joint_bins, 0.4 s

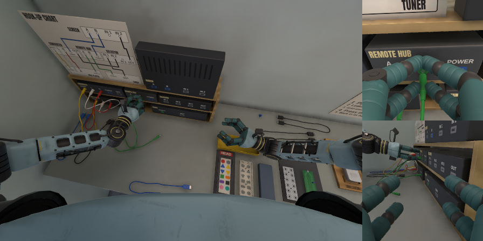R joints 52 54 -121 75 44 72 102, 407 -185 944, 41 91 9, 91 -41 0, 50, tips 19 -33 131, 19 33 131, -19 33 131, -19 -33 131. L joints 42 55 -92 101 -51 -47 -151, 549 207 956, 95 -18 -25, -20 -98 -5, 0, tips 19 4 129, 19 -5 130, -19 -9 131, -19 10 131. Torso joints 836. Base. Head 0 60. Camera 118 0 1519, 49 0 -87, 0 -100 0

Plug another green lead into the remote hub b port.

128 128 128 128 128 128 128 115 128 128 128 128 128 128 128 128 128 128 128 128 128 127 128 127 128 129 128 0 128 128 128 128 128 128 128 128 128 128 128 128 128 128 128 128 128 128
